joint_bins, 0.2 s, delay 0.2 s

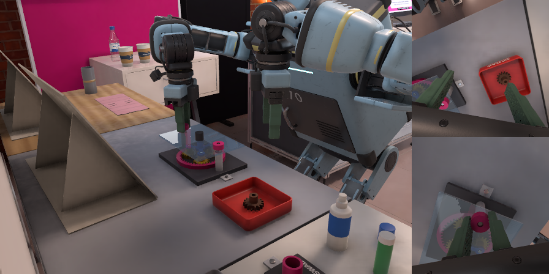R joints 137 24 -97 99 104 -87 127, 496 -71 79, 0 1 -100, -80 -60 0, 25. L joints 136 48 -81 117 107 -103 -142, 436 209 150, 1 0 -100, 55 84 0, 80. Torso joints 334. Base. Camera 912 724 413, -48 -79 -38, -84 54 -4

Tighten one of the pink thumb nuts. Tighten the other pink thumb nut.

128 128 128 128 128 128 128 30 128 128 128 128 128 128 128 185 128 128 128 128
